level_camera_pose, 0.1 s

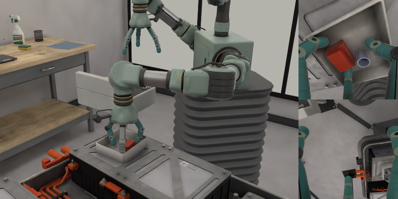R -37 324 1374, 0 100 0, 16 0 -99, 142, tips 0 -82 147, 71 41 147, -71 41 147. L -81 542 939, -1 100 0, -86 -1 51, 72, tips 0 42 146, 42 -24 147, -37 -21 147. Camera 681, 0 38 93, 100 0 0
R491581593500600500516500401142t500500500i500500500m500500500 L480636485499600500414499551072t500500500i500500500m500500500

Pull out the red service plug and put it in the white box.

L480633485499600500414499551072i500499500
